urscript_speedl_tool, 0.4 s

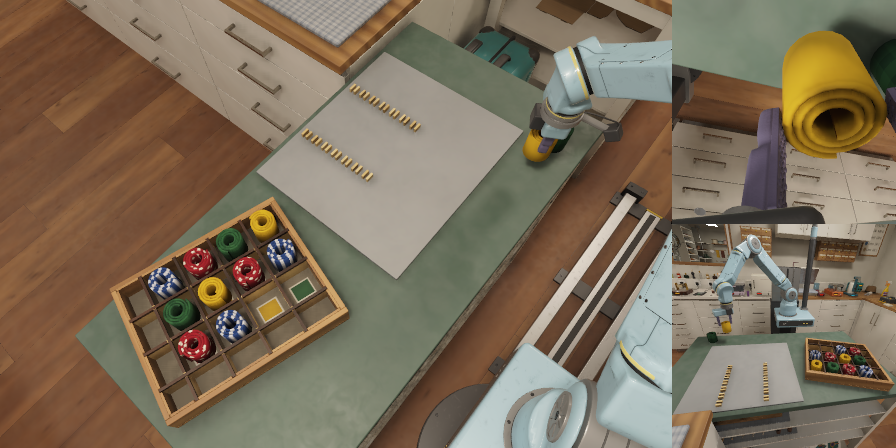R 341 775 540, 1 100 0, 23 -1 97, 53. Base. Camera 910, -6 89 44, 100 7 0

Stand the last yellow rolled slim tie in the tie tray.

speedl(in_tool([0.146, -0.136, -0.018, 0.00, 0.00, 0.00]), a=5)
rq_move(92)
set_base([0.000, 0.000, 0.000])
